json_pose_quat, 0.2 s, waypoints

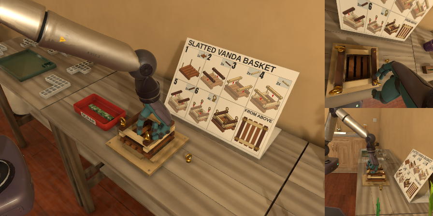R 493 -105 119, -44 13 -89, 81 -37 -46, 36, tips 15 21 124, 24 73 125, 6 72 125, -10 41 66, -22 39 60. Base. Camera 189 -617 672, 46 65 -61, 81 -58 -1
{"arm": {"position": [0.493, -0.105, 0.119], "rotation": [0.183, -0.812, -0.533, 0.152], "gripper": 0.036, "thumb": [0.015, 0.021, 0.124], "index": [0.024, 0.073, 0.125], "middle": [0.006, 0.072, 0.125], "ring": [-0.010, 0.041, 0.066], "little": [-0.022, 0.039, 0.060]}, "base": [0.000, 0.000, 0.000]}

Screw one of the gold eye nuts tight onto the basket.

{"arm": {"position": [0.493, -0.104, 0.119], "rotation": [0.122, -0.602, -0.763, 0.199], "ring": [-0.010, 0.041, 0.065], "little": [-0.021, 0.039, 0.059]}}
